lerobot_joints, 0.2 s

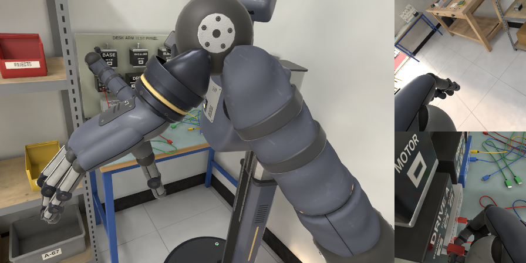R joints 50 13 37 73 -57 -104 127, 503 -635 202, 38 -50 -78, -93 -19 -33, 3, tips 16 32 124, 16 57 126, 7 44 66, -10 42 58, -22 41 53. L joints 4 83 44 112 88 -102 17, 389 470 441, 0 0 -100, -100 0 0, 96, tips 15 12 123, 21 -106 124, 4 -106 125, -13 -107 122, -28 -104 102. Torso joints 755. Base. Camera 360 731 666, -24 -86 -46, -97 22 9
{"right_j1.pos": 50.4, "right_j2.pos": 13.0, "right_j3.pos": 36.8, "right_j4.pos": 73.1, "right_j5.pos": -57.4, "right_j6.pos": -103.7, "right_j7.pos": 126.6, "right_grip.pos": 3, "right_thumb_x.pos": 16.1, "right_thumb_y.pos": 32.4, "right_thumb_z.pos": 124.1, "right_index_x.pos": 16.0, "right_index_y.pos": 57.2, "right_index_z.pos": 125.6, "right_middle_x.pos": 6.9, "right_middle_y.pos": 44.0, "right_middle_z.pos": 65.6, "right_ring_x.pos": -9.7, "right_ring_y.pos": 42.0, "right_ring_z.pos": 58.5, "right_little_x.pos": -21.9, "right_little_y.pos": 41.2, "right_little_z.pos": 52.7, "left_j1.pos": 3.6, "left_j2.pos": 82.6, "left_j3.pos": 44.1, "left_j4.pos": 111.7, "left_j5.pos": 88.1, "left_j6.pos": -102.0, "left_j7.pos": 16.9, "left_grip.pos": 100, "left_thumb_x.pos": 15.0, "left_thumb_y.pos": 12.0, "left_thumb_z.pos": 123.1, "left_index_x.pos": 21.1, "left_index_y.pos": -105.6, "left_index_z.pos": 124.2, "left_middle_x.pos": 3.9, "left_middle_y.pos": -106.2, "left_middle_z.pos": 125.3, "left_ring_x.pos": -12.6, "left_ring_y.pos": -106.9, "left_ring_z.pos": 121.5, "left_little_x.pos": -28.1, "left_little_y.pos": -104.4, "left_little_z.pos": 102.2, "t1.pos": 754.6, "forward.pos": 0.0, "left.pos": 0.0, "turn_left.pos": 0.0}

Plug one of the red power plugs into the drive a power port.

{"right_j1.pos": 51.5, "right_j2.pos": 13.2, "right_j3.pos": 37.9, "right_j4.pos": 71.2, "right_j5.pos": -58.2, "right_j6.pos": -102.4, "right_j7.pos": 126.8, "right_grip.pos": 0, "right_thumb_x.pos": 17.0, "right_thumb_y.pos": 38.7, "right_thumb_z.pos": 122.3, "right_index_x.pos": 16.9, "right_index_y.pos": 50.9, "right_index_z.pos": 123.7, "right_middle_x.pos": 6.9, "right_middle_y.pos": 44.0, "right_middle_z.pos": 65.7, "right_ring_x.pos": -9.8, "right_ring_y.pos": 42.0, "right_ring_z.pos": 58.6, "right_little_x.pos": -21.7, "right_little_y.pos": 41.3, "right_little_z.pos": 52.7, "left_j1.pos": 3.6, "left_j2.pos": 82.6, "left_j3.pos": 44.2, "left_j4.pos": 111.8, "left_j5.pos": 88.1, "left_j6.pos": -102.1, "left_j7.pos": 16.9, "left_grip.pos": 100, "left_thumb_x.pos": 15.0, "left_thumb_y.pos": 12.0, "left_thumb_z.pos": 123.1, "left_index_x.pos": 21.1, "left_index_y.pos": -105.6, "left_index_z.pos": 124.2, "left_middle_x.pos": 3.9, "left_middle_y.pos": -106.2, "left_middle_z.pos": 125.3, "left_ring_x.pos": -12.6, "left_ring_y.pos": -106.9, "left_ring_z.pos": 121.5, "left_little_x.pos": -28.2, "left_little_y.pos": -104.4, "left_little_z.pos": 102.2, "t1.pos": 755.1, "forward.pos": 0.0, "left.pos": -0.1, "turn_left.pos": 0.0}
